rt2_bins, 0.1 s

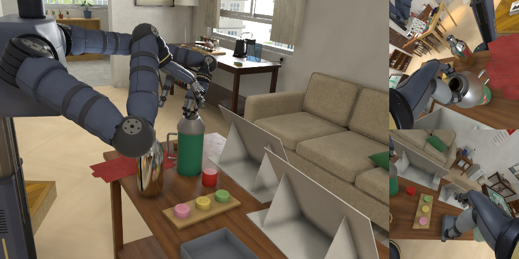R 468 -148 428, 0 0 -100, 100 0 0, 96, tips 15 -12 123, 21 106 124, 4 106 125, -13 107 122, -28 104 102. L 578 196 269, 0 0 -100, 63 78 1, 48, tips 15 -15 124, 24 -78 125, 6 -79 125, -10 -40 64, -21 -39 58. Camera 297 -1121 749, 20 90 -38, 98 -20 5

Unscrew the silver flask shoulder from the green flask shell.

0 128 128 128 128 128 128 0 128 128 128 128 128 128 128 128 128 128 128 128 128 128 128 128 128 128 128 128 169 169 128 127 127 128 129 127 128 129 128 128 128 127 129 128 127
